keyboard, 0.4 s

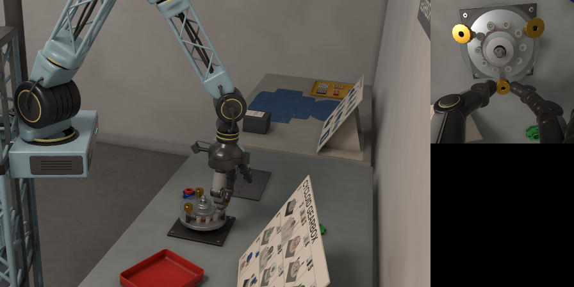R 59 686 1294, 0 100 0, 39 0 92, 19, tips 0 -21 176, 30 126 156, 0 21 180, -30 126 156. Camera 792, 2 37 93, 100 -5 0

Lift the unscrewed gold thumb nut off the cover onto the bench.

> f1 q42 x14 thumb 0 -7 1
